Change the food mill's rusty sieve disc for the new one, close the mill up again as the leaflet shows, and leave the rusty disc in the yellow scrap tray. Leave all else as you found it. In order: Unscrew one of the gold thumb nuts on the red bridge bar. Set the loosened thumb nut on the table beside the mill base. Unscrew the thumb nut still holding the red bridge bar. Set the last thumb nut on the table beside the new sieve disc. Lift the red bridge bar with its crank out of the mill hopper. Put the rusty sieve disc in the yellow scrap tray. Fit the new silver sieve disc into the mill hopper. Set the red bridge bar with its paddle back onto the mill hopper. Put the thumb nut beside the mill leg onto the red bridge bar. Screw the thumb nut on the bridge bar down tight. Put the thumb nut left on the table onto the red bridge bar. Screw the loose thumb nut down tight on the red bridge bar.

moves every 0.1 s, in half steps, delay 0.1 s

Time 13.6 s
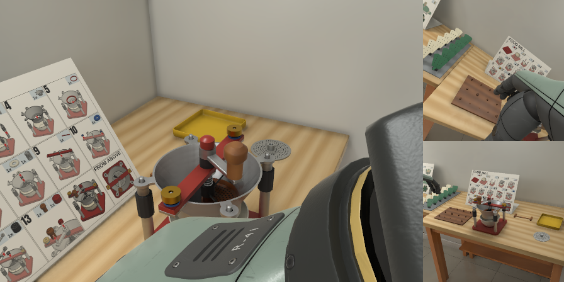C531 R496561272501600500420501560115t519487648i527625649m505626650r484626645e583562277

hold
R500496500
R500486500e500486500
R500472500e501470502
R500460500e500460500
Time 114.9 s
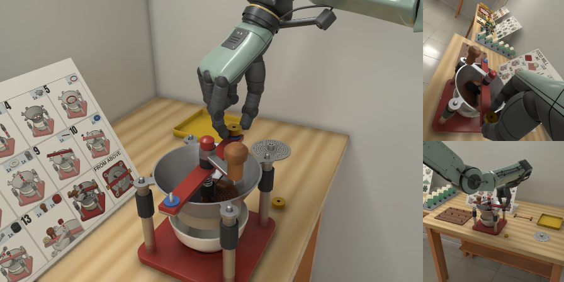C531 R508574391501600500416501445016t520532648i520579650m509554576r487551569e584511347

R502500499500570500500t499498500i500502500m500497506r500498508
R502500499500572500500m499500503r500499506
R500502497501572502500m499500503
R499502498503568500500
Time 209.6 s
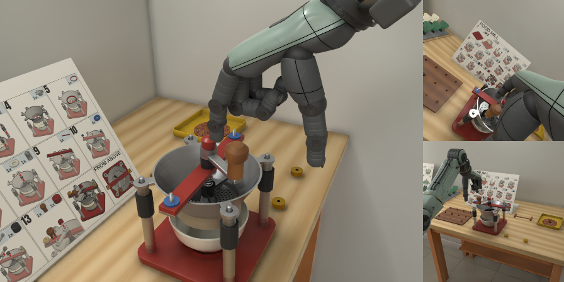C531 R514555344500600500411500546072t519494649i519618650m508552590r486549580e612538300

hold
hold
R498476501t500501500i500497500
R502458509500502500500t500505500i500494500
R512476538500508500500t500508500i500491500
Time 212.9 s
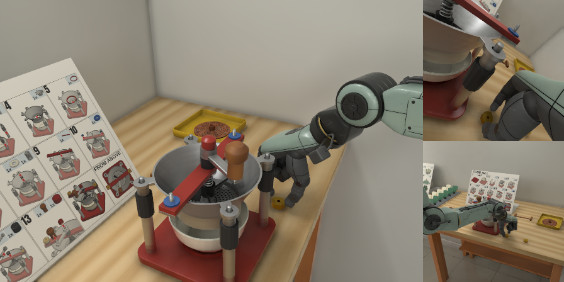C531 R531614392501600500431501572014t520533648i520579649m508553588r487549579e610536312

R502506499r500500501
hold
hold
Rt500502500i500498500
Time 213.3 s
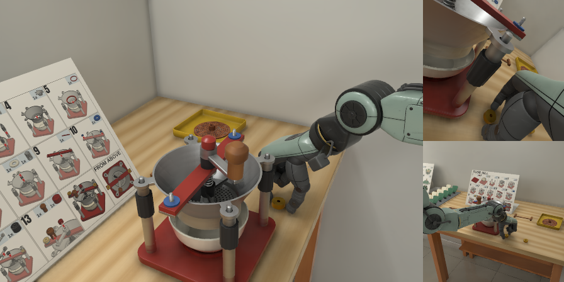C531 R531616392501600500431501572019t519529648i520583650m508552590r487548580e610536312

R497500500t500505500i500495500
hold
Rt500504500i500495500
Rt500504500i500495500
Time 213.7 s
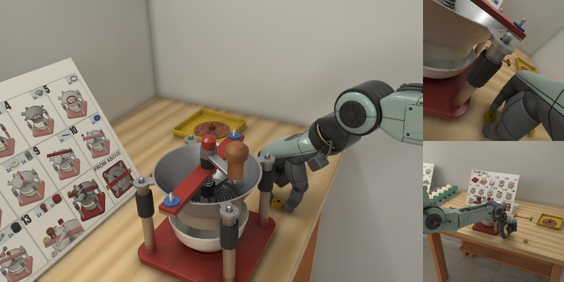C531 R531616392501600500431501572013t519533648i520579650m508552590r487548580e610536312

R500502500i501495500
Rt500501500i500499500
Rt501503499i501496499m500500499r500500499
Rt501507498i501492498m500500497r500500497
R500500500t501510498i502489497m500499496r500500496
R502488499t501509498m500500496
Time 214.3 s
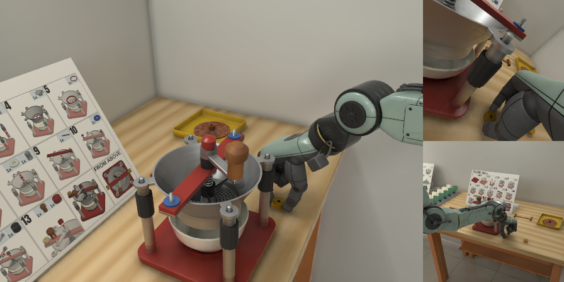C531 R531616392500600500431500572010t520535648i521576650m508552589r487548579e610536312

R500474500t501510498i502489497m500500496r500500497
R500470500i501490497m500500496r500500497
R500474500m500500496r500500497
R500486500m500500496r500501497
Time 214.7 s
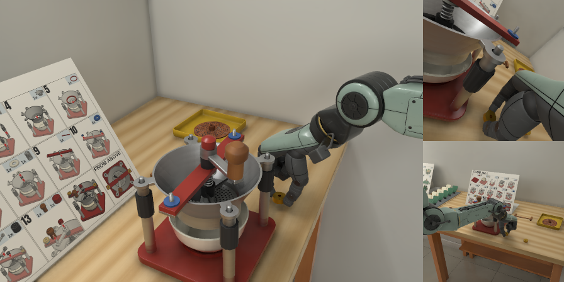C531 R531612392500600500431500572009t520535649i521575650m508552583r487549574e611536311

Rm500500496r500501497
hold
Rm500501497r500501497
R500494500
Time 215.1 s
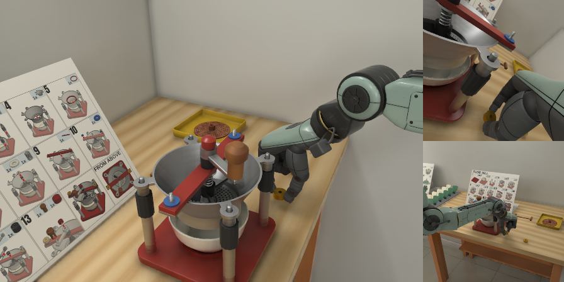C531 R531610392501600500431500572009t520535649i521574650m508552578r487550570e611536311

R500474500
R500452500m500501499r500502498
R500436500
R499428498
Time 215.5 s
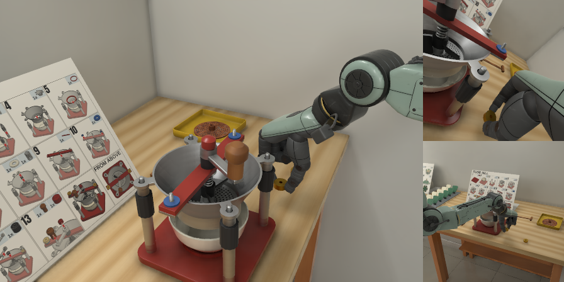C531 R531603392500600500431500572010t520535649i521574650m508554576r487551568e612537310

R499426498
R502428499
R500428500
R499426498499498498500
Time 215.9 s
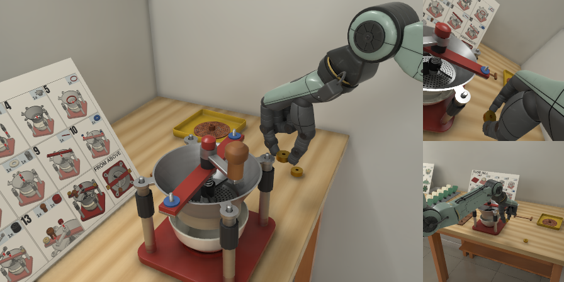C531 R531587392500600500431500572010t520535649i521574650m508554576r487552567e612537309

R492428491499490498500
R484432482497476500500
R469450471497456500500
R459466462500442500500
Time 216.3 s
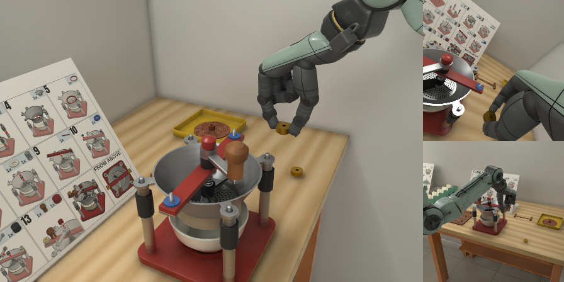C531 R528571389500600500422500562010t520535649i521574650m508554576r487552567e611536311

R455474454500434500500
R453472453497432500500
R455468454497434500500
R455466454498434501500
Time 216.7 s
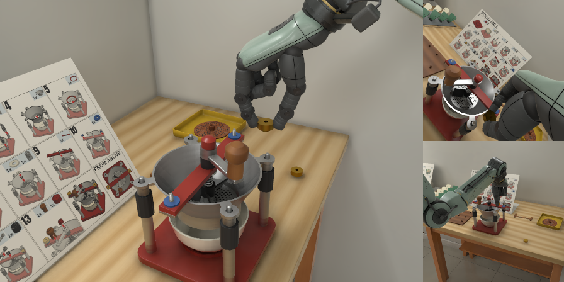C531 R519565379501600500402501518010t520535649i521574650m508554576r487552567e605534317

R456468453498432501500
R453470453497432500500
R451474453497432500500
R452478454497434500500
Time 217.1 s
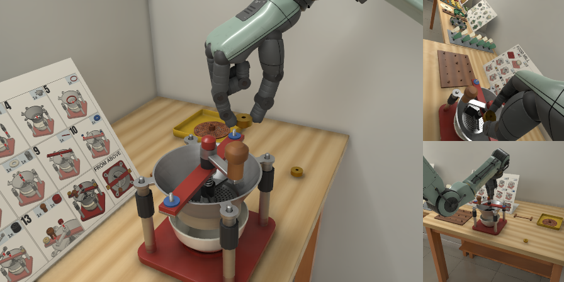C531 R509558369501600501406501467010t520535649i521574650m508554576r487552567e595528325

R453484456498434501500
R453488456498432501500
R453498456499434498500
R453508456499436498500
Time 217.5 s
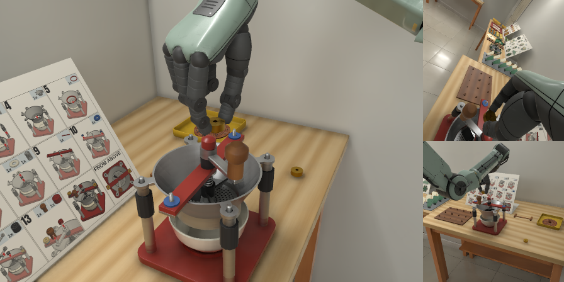C531 R498555359500600501434501425010t520535649i521574650m508554576r487552567e581519331

R457518458498442501500
R463522461498448501500
R470526465500454500500
R475526474500464500500
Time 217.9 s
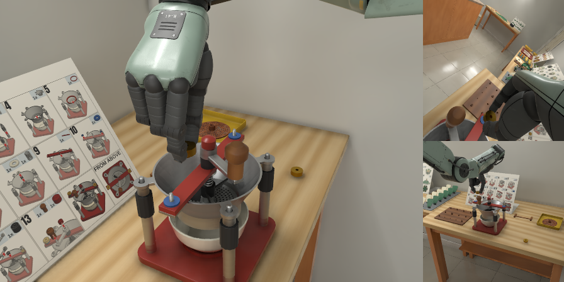C531 R489560350501600500472500404010t520535649i521574650m508554576r487552567e566506334

R480528480501472502500
R485530486501480502500
R495532494
R500524500500498500500
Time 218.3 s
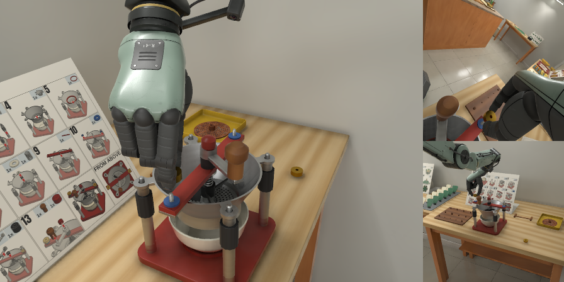C531 R485567346500600501491501400010t520535649i521574650m508554576r487552567e556495334

R503512500
hold
hold
hold
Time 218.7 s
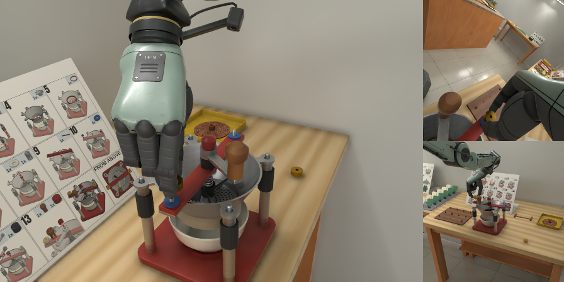C531 R486569346500600501492501400010t520535649i521574650m508554576r487552567e555493334

R496506501
R493512501
R496512501
R500510500
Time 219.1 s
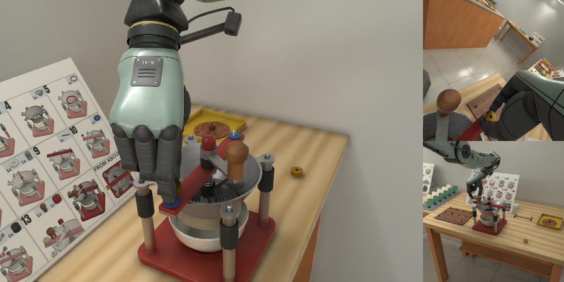C531 R485571346501600501492501400010t520535649i521574650m508554576r487552567e553490335

R500512500
R500512500
hold
hold
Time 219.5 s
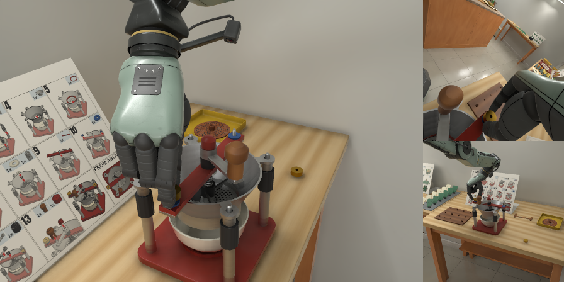C531 R485574346501600501492501400010t519535649i521574650m508554576r487552567e551486336

hold
Rt502511497i501491498
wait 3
R499502498
Rt502512497i502489497
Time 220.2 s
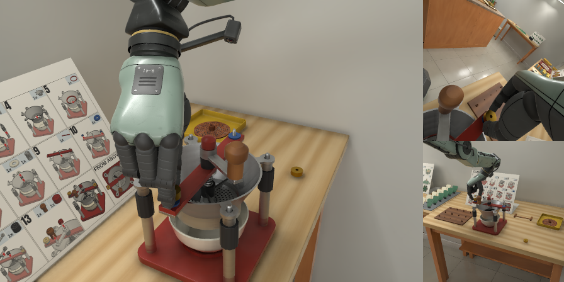C531 R485574346500600501492501400010t520536648i521575650m508554576r487552567e551486336

R499502498500508500500t502515496i502486496
R499502498500516500500
R500502500501526502500t501516496
R500502500501534502500
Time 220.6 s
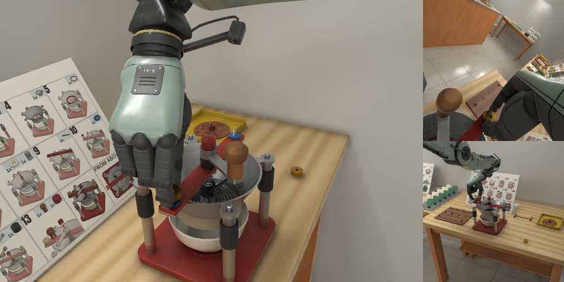C531 R484573346500600501484501401009t520536648i521574650m508554576r487552567e554492335

R502502499500538500500
R500502500498546501500
R499502498498554501500
R500502497500558500500
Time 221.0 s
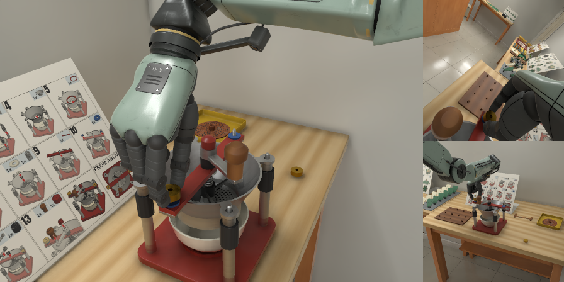C531 R485573346500600501453501412009t519536649i521574650m508554576r487552567e565507331

R500502497500566500500
R502502499500574500500
R502502499500576500500
R502502499501574502500
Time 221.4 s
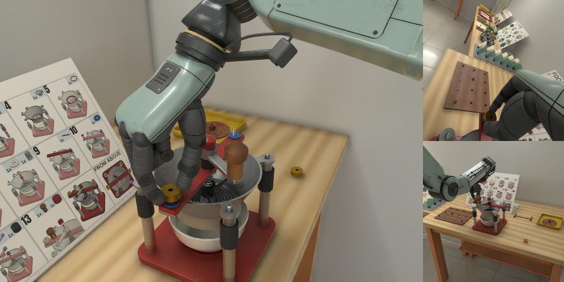C531 R485573346501600500415501447009t518536648i521574650m508554576r487552567e579521323

R502502499501572502500t504516495i502486495
R502502499501570502500
R500502497500566500500
R500502497500564500500
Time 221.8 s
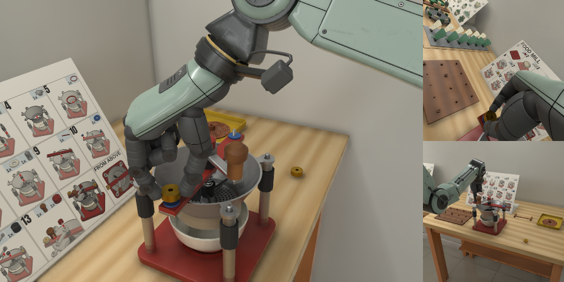C531 R485574346501600500400501498009t518537648i521575650m508554576r487552567e589529313

R500502497501562502500
R500502497501560502500t504515496
R500502497500562500500
R499502498502562499500
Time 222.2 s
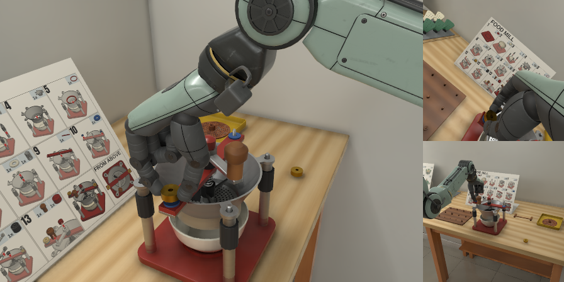C531 R485574346500600499410500543009t519537648i521575650m508554576r487552567e593532306

R499502498502562499500
R500502497502564499500
R500502497502564499500
R500502497500568500500
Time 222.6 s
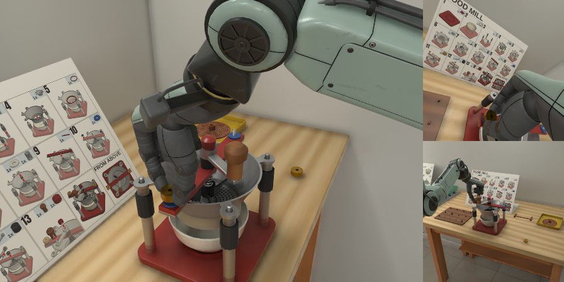C531 R485574346500600499440501580009t519537648i521575650m508554576r487552567e590531302

R499502498500572500500
R499502498500576497500
R499502498500578497500
R499502498500578497500
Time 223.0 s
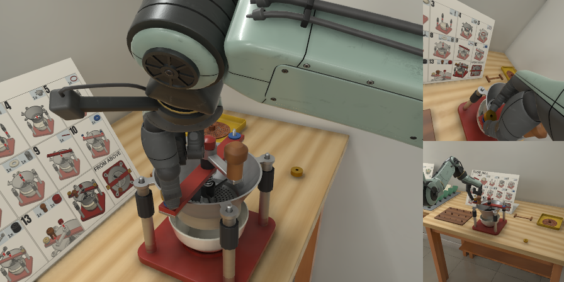C531 R485574346499600499492501600009t519537648i521575650m508554576r487552567e579526301

R499502498500576497500
R500502500500572500500
R500502500500564500500
R500502500499554498500
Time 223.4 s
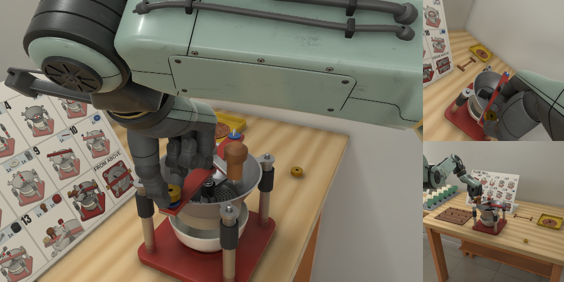C531 R485574346498600500546501589009t519537648i521575650m508554576r487552567e562514302

R500502500499534498500
hold
hold
hold
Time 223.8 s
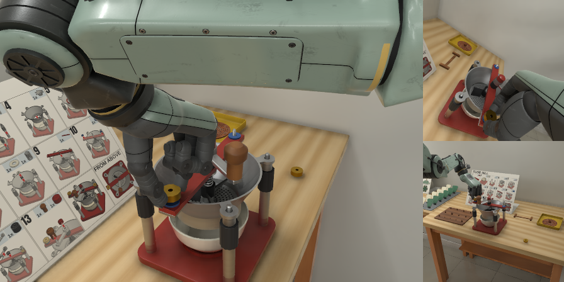C531 R485574346499600500563501578009t520537648i521575650m508554576r487552567e554506304

Rt503511497i502488497
R500502500499498498500t501504499i501495499
R500502500499496498500t499500500i500501500
R500502500500490500500t500499500
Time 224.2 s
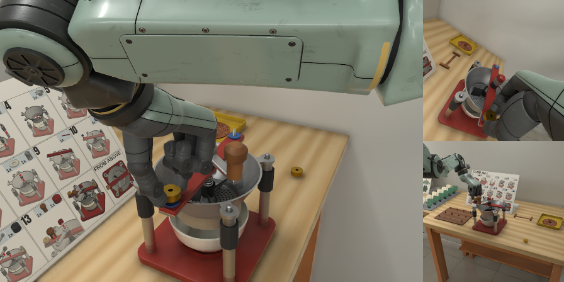C531 R485574346499600499562501579010t520536648i521576650m508554576r487552567e554505304

R500502500500476500500t500499500i500501500
R500502500500460500500t500499500
R500500500500444500500t500497500i500502500
R502500499501432502500t500496500i499504500
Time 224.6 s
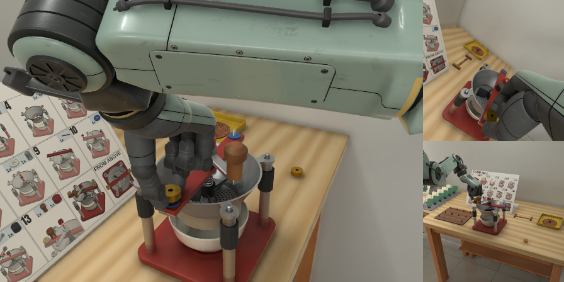C531 R485574346500600499542501591012t520535648i521578650m508554576r487552567e559511303

R500500500501426502500i499504499
R501500502501424502500i499502499
R501500502501424502500i500501500m500499506r500498505
R500500500498424501500t500499500m500500507r500496508
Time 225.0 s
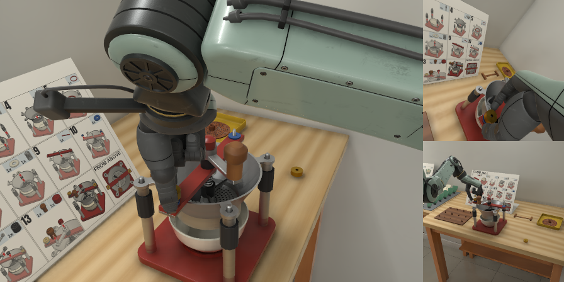C531 R485574346501600499486501599018t520531648i520582650m508554576r487552567e576524301

R500500500498428501500m500500507r500497509
R501500502500432503500m500500503r500499507
R500500500500436503500m500500503r500500505
R500500500498438501500
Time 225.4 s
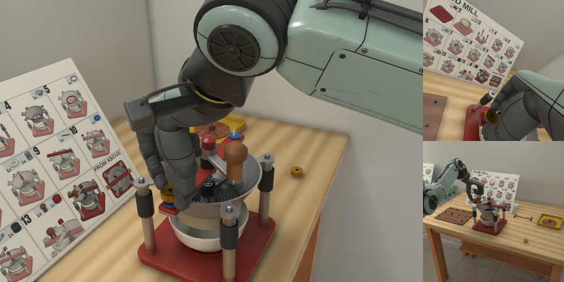C531 R486574346501600500437501577018t520531648i520583650m508553584r487549577e588531302

R500500500498440501500m499500503
R498500501498440501500m499500503
R498500501498440501500
R498500501498440501500m500500502
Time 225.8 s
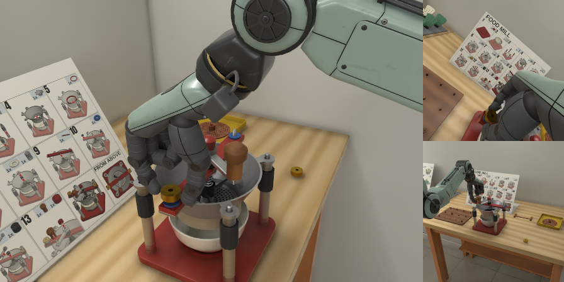C531 R486574346501600501408501540018t520530648i520583650m508553587r487548579e593532305

R500500500498438501500
R500500500497438500500m500499502
R500500500497436500500
R498500501497434500500
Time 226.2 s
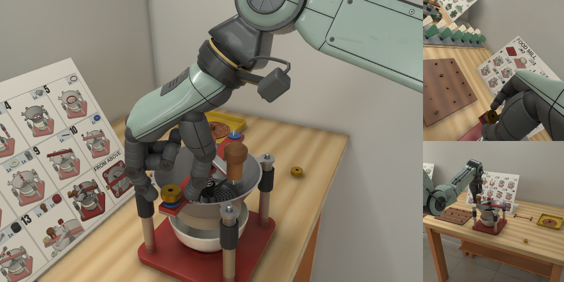C531 R485574346501600501400501494018t520530648i520583650m508552589r487548579e591530311

R500500503497432500500
R500500503499428498500
R500498500499426498500
R500498500497428500500
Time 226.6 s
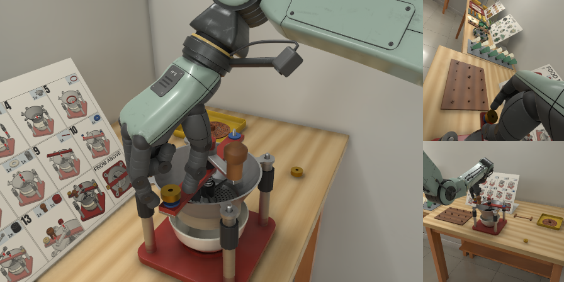C531 R485574346500600502418501443018t520530648i520583650m508552590r487548579e582523320

R500498500497432497500
R500498500497440497500
R499496498499450498500
R499498498500454500500
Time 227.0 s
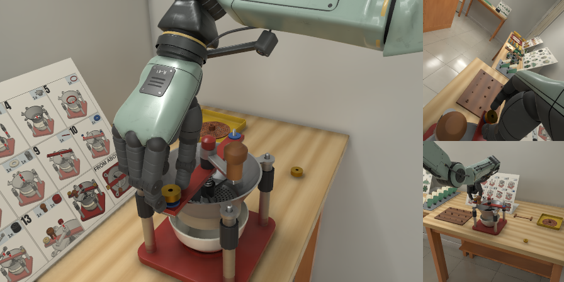C531 R485574346500600501455501411018t520530648i520583650m508552590r487548579e568510329

R500498500500458500500
R500498500499468498500
R498498501500474497500
R501498502502476499500
